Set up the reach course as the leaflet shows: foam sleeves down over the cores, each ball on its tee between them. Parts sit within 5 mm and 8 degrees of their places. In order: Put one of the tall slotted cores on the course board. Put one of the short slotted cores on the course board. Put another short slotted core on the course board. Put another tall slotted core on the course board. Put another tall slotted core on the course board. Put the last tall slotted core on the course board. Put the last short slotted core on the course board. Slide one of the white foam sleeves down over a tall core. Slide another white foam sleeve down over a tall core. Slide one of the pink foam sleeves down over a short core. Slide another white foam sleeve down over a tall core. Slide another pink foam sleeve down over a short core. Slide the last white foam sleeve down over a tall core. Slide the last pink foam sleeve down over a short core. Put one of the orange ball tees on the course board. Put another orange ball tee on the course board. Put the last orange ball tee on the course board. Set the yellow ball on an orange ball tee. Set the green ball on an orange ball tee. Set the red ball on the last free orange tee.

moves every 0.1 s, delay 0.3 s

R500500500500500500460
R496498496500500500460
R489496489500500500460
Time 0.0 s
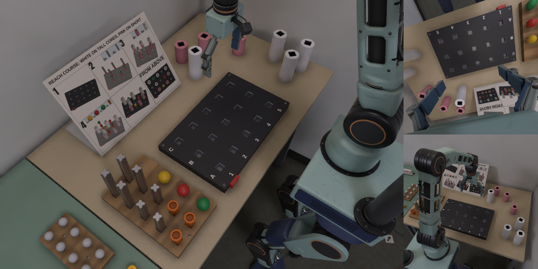C556 R516669429500600500441500419138e570556375

R480496479500500500460
R471498470500500500460
R465501466500500500460
R463503464500500500460
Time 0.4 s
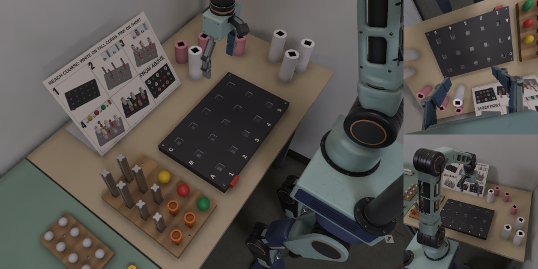C556 R511668424500600500441500419098e569555374

R464504464500500500467
R464504464
R464506463
R464506464
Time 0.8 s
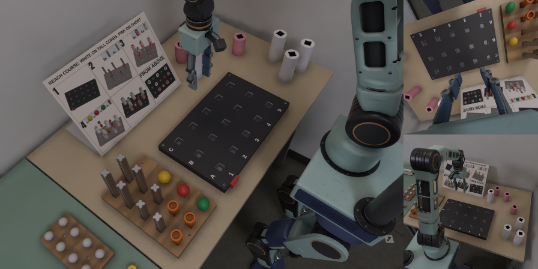C556 R495669409500600500441501419040e563557370

R463506464
R464507464
R465508465
R464508464500499501500
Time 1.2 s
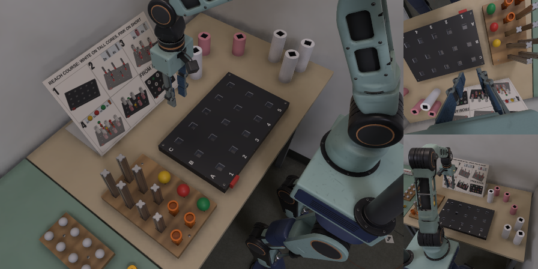C556 R479671393501600500441501419036e553561368

R464508464
R464508464
R465509465
R465509465
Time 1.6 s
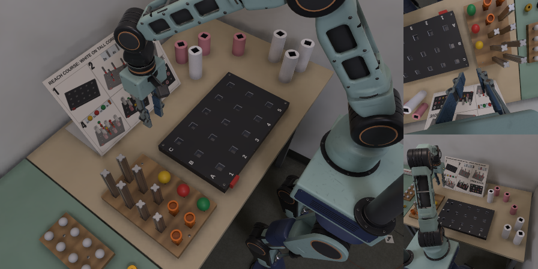C556 R463675377501600500442501419036e542568363

R470510470
R477511477
R486512487
R495512495
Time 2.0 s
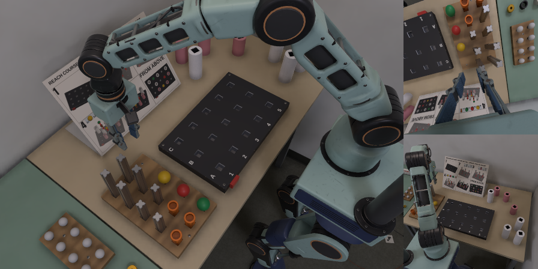C556 R449679362501600500442501419036e531578358

R500510499
R500505500
R500502501
hold
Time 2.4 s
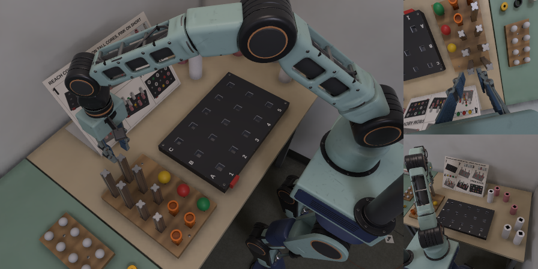C556 R445684358500600500442500419036e527582356

R500500500
hold
hold
R500505501
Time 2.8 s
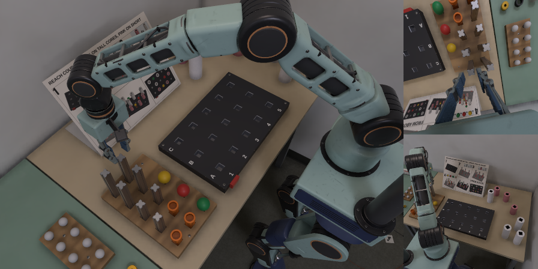C556 R445685358500600500442500419036e527582357

R499512502499499500500
R498520502
R499527501
R500527500
R500522500
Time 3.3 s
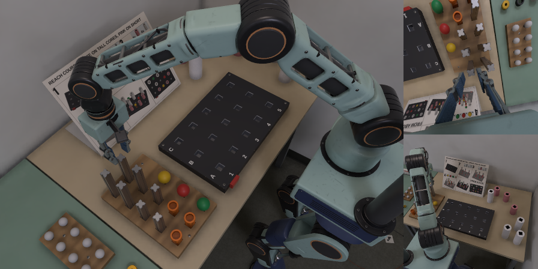C556 R445688359500600499443500418036e525584357

R500513500
hold
hold
R500499500500500500464
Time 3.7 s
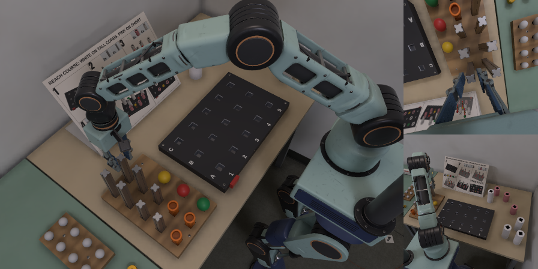C556 R445699359500600499443499418036e522588358

hold
hold
hold
hold
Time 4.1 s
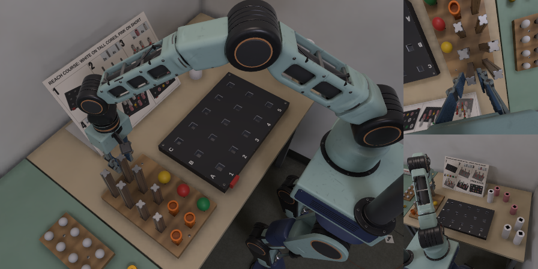C556 R445699359500600499443499418031e523588358

hold
hold
R500493500
R500483500
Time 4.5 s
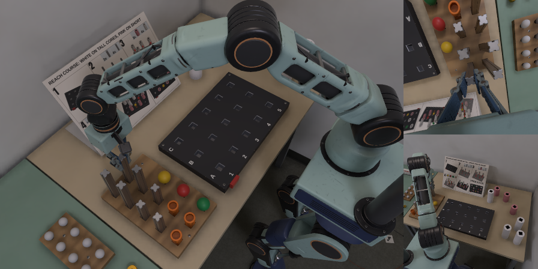C556 R445699359500600499443499418019e522588358

R502471503
R505461506
R513460515
R522467525
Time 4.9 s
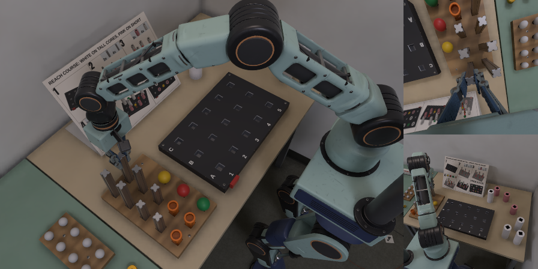C556 R445694359500600499443499418019e525585358

R528477533
R531484537
R532488539
R533491539
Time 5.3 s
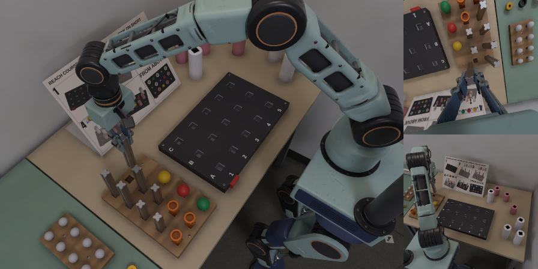C556 R452679367499600499443499418019e535574362

R533495539
R533497539
R533498539
R533499540
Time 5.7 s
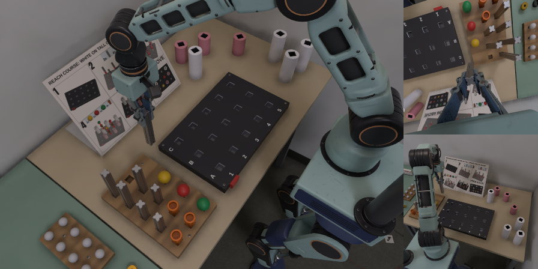C556 R466674384500600499443499418019e546566368

R533500540
R533502539
R533503539
R533503539
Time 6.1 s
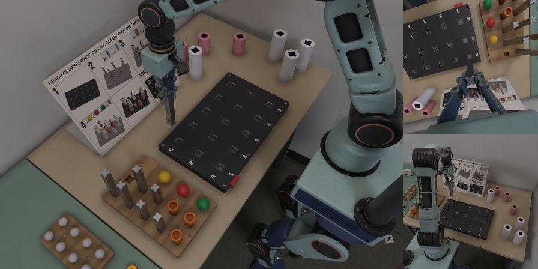C556 R481673402500600499443499418019e554562373

R533504539
R532505539
R532506539501501499500
R533507539
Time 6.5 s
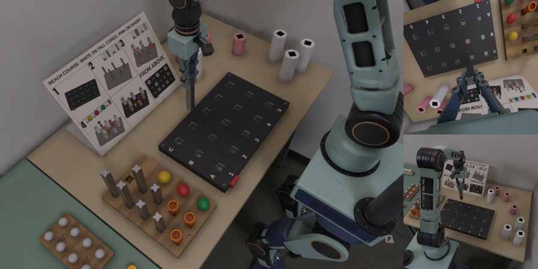C556 R496675419500600499443499418019e560561378

R533508539
R532509538
R532510538
R532512538
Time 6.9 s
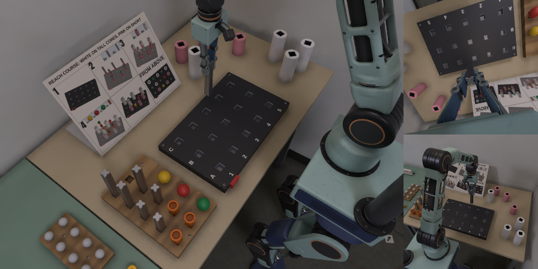C556 R510678436500600499442500419019e563561385

R528515533
R521517525
R512516514
R504514505
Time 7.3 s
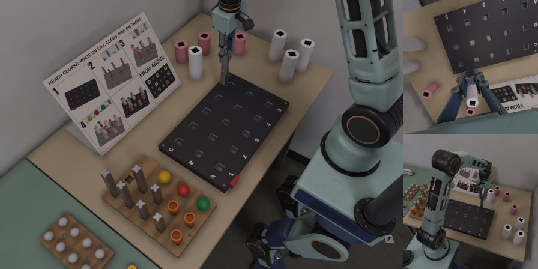C556 R524683453500600499442500419019e565565394

R500511501
R500506500
hold
hold
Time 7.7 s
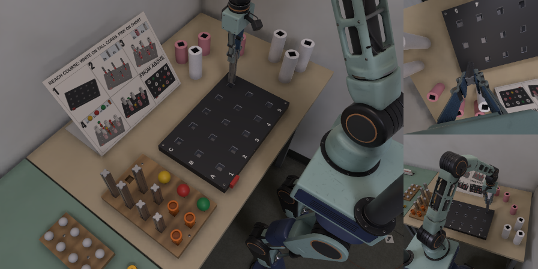C556 R529690459500600500442500419019e564567398

hold
hold
R500501500
R499503499500500501500
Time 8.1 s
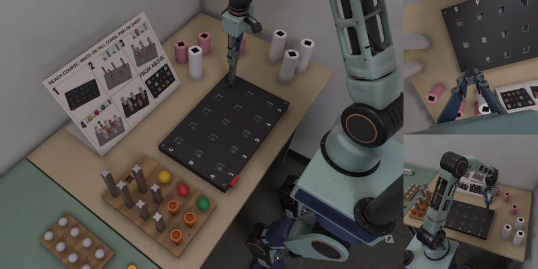C556 R529691458501600500442500419019e564567398

R499505499
R500505500
R501505500
R500505500
R500506500
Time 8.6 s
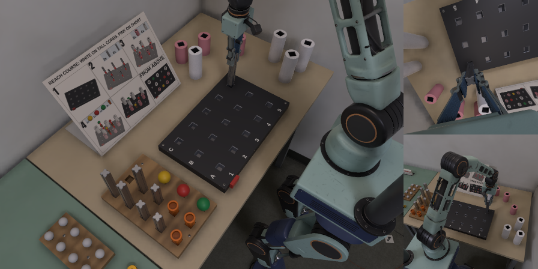C556 R528693458500600500442500419019e564568399

R500506500
R500506499
R500505500
R500505500
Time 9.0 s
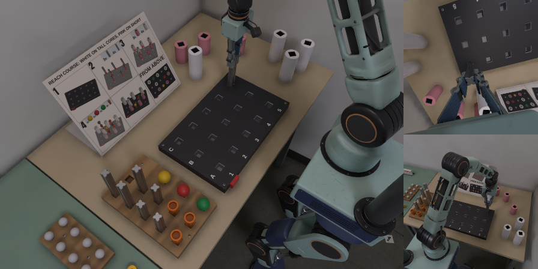C556 R529695458500600500442500419019e563569400

R500505500
R500505500
R500505500
hold
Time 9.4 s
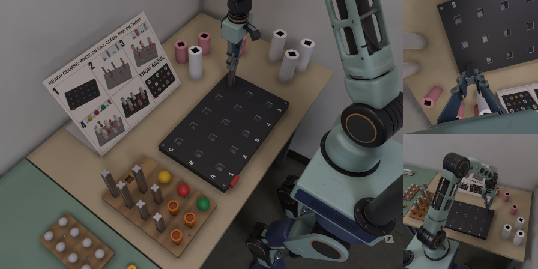C556 R529698458500600500442500419019e562570401

R500501500
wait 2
R500501500500500500515
R500501500500500500511
hold
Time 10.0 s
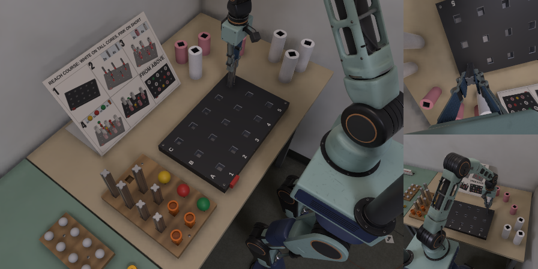C556 R529699458500600500442500419019e562570401

hold
R500495500
R500485500
R500472499
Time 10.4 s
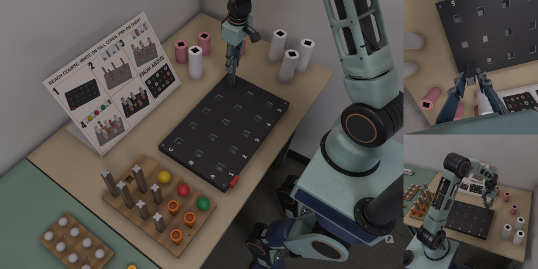C556 R529699458500600500442500419030e562571401

R499459498
R496455492
R489461478
R483471466
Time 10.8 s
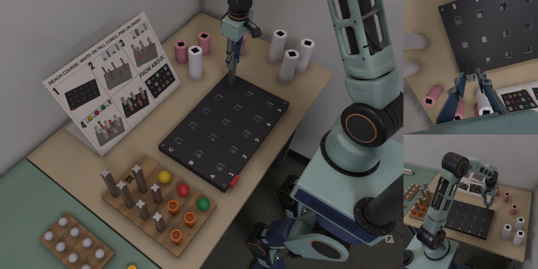C556 R529690458500600500442500419030e565566396

R479481458
R477488455
R476494453
R476497453499500500506
